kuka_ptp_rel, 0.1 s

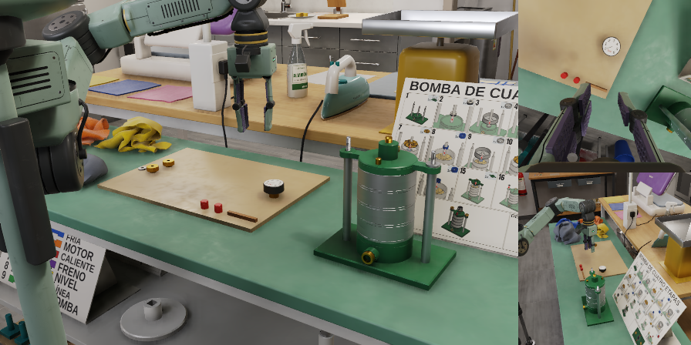R joints -47 109 70 109 65 101 89, 642 -91 201, 0 -1 -100, 38 -92 1, 38. Torso joints 618. Base. Camera -210 -719 495, 75 55 -36, 58 -81 -4

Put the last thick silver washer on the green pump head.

PTP_REL {A1 -3.01, A2 -1.09, A3 -0.03, A4 0.63, A5 1.07, A6 -0.03, A7 1.04}
